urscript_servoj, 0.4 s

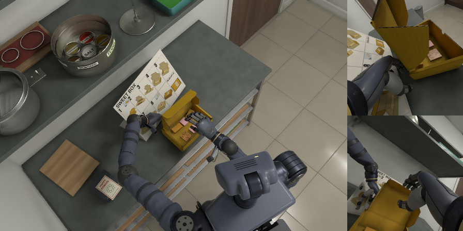R joints -6 0 -23 132 -7 -29 6, 499 -31 1057, 81 32 -50, 48 13 87, 44, tips 15 17 124, 21 76 125, 4 76 125, -13 77 121, -27 79 109. L joints 79 23 -99 52 125 -53 -46, 634 88 884, -20 -5 -98, -43 90 4, 45, tips 15 -17 125, 24 -77 125, 7 -77 125, -10 -40 66, -21 -39 60. Torso joints 725. Base. Camera -70 241 2392, 43 -15 -89, -48 -87 -9
servoj([-0.1049, 0.0015, -0.4055, 2.3028, -0.1191, -0.5118, 0.1063]) # right
rq_move(139) # right
set_thumb([0.015, 0.017, 0.124]) # right
set_index([0.021, 0.076, 0.125]) # right
set_middle([0.004, 0.076, 0.125]) # right
set_ring([-0.013, 0.077, 0.121]) # right
set_little([-0.027, 0.079, 0.109]) # right
servoj([1.3839, 0.3934, -1.7316, 0.9159, 2.1733, -0.9331, -0.8019]) # left
rq_move(136) # left
set_thumb([0.015, -0.017, 0.125]) # left
set_index([0.024, -0.077, 0.125]) # left
set_middle([0.007, -0.077, 0.125]) # left
set_ring([-0.010, -0.040, 0.066]) # left
set_little([-0.021, -0.039, 0.060]) # left
set_torso([0.725])
set_base([0.000, 0.000, 0.0000])

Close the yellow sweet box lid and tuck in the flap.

servoj([-0.0298, 0.0041, -0.4220, 2.3189, -0.1313, -0.6675, 0.1344]) # right
rq_move(138) # right
servoj([1.3818, 0.3907, -1.7308, 0.9102, 2.1742, -0.9343, -0.8050]) # left
set_index([0.024, -0.076, 0.125]) # left
set_middle([0.006, -0.077, 0.125]) # left
